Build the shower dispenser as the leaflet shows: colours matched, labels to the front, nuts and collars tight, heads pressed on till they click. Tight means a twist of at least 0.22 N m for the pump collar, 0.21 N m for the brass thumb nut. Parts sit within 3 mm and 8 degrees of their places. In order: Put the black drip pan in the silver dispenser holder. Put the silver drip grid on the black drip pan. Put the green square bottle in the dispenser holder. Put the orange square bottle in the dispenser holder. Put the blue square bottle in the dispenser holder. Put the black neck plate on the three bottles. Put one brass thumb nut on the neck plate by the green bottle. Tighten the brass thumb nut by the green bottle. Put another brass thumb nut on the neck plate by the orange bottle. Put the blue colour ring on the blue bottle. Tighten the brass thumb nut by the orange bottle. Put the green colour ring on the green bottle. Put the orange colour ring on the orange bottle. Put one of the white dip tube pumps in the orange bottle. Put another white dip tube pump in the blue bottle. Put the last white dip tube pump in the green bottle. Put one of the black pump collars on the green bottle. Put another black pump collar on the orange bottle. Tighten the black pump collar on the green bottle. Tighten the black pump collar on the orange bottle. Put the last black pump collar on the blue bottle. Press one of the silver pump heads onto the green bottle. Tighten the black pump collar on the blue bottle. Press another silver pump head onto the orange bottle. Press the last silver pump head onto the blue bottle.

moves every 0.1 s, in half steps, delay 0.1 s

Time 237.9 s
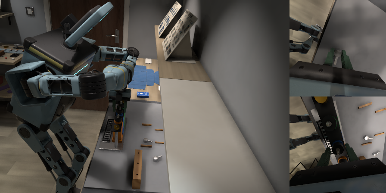C528 R481666524501600500599499513047e460596450 L473702584497599513598500519023e490627649

R500500500498390501500e503510501
R501500502500388500500
R500500500500388500500
R500502500500390500500e502510499
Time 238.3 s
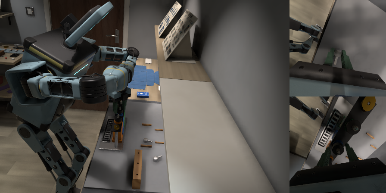C528 R481666524501600499556500583047e461600450 L473702584497599513598500519023e490627649

R500500500500390500500
R500500500500388500500
R500500500500390500500
R500500500500390500500e501506502
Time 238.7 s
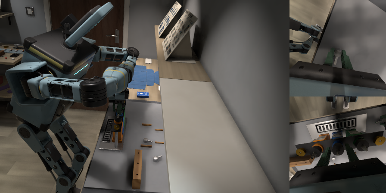C528 R481666524501600500475500597047e461602449 L473702584497599513598500519023e490627649

R499500498498396501460
R500500500497436499460
R500502500500478500461
hold
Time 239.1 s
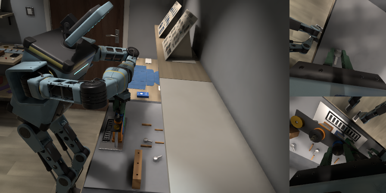C528 R481666524501600499425501566034e461603449 L473702584497599513598500519023e490627649

R500500500500508500500
R500500500500548500500
R500502500500592500500e499490503
R500502500500610500500
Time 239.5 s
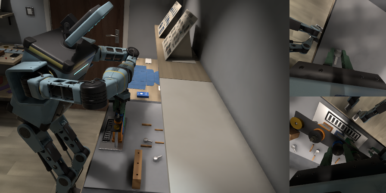C528 R481666524500600499443501582034e461602450 L473702584497599513598500519023e490627649

R500502500499612498500
R500502500499612498500e498484501
R502502499502612499500
R502502499500612500500
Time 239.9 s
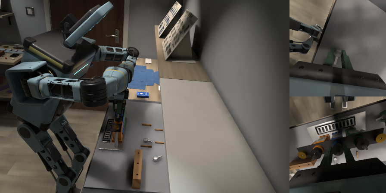C528 R481666524500600500525500597034e461600450 L473702584497599513598500519023e490627649

R502502499499612498500
R502502499499612498500e499484506
R499502498500612500500
R499502498500614500500e497482502
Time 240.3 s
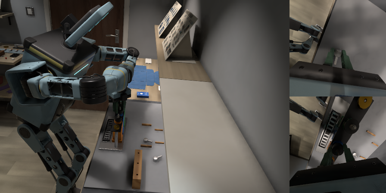C528 R481666524500600500589500545034e461597451 L473702584497599513598500519023e490627649

R500502500500614500500
R500502500500612500500
R499502498499612498500e499484506
R499502498499612498500
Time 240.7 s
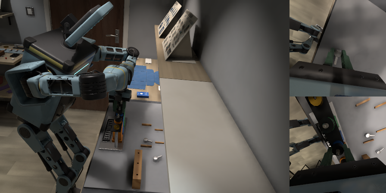C528 R481666524500600500592500461034e460594452 L473702584497599513598500519023e490627649

R499502498499612498500e496480505
R499502498499612498500
R499502498500612500500e495476508
R499502498500612500500
